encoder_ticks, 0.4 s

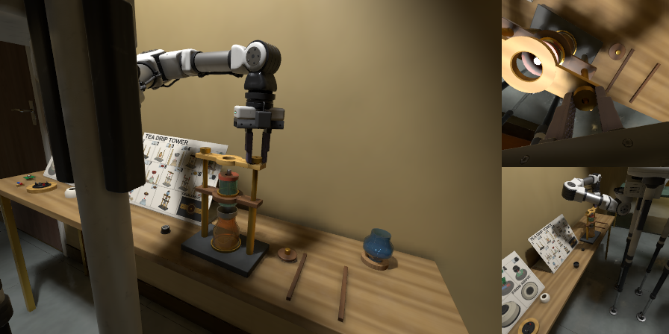R joints -27 106 74 134 68 90 39, 471 -227 296, 0 -1 -100, 52 -85 1, 27. Torso joints 657. Base. Camera -72 -369 432, 92 26 -28, 29 -96 6
1743,3253,2887,3576,2820,3068,2488,27,657,0,0,2048

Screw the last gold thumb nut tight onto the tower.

1743,3246,2883,3579,2825,3073,2527,21,656,0,0,2048
